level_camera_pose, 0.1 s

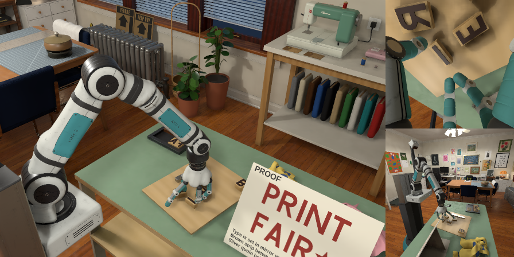R 27 977 997, 0 100 0, 70 0 -71, 45, tips 0 -63 146, 112 -36 129, 8 11 146, -9 11 147, -111 -36 130. Base. Camera 1044, 1 56 83, 100 -1 0
R507744499500600500570500429045t500500500i500500500m500500500r500500500l500500500 B500500500

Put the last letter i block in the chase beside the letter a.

R507745499500600500570500429045l499500499
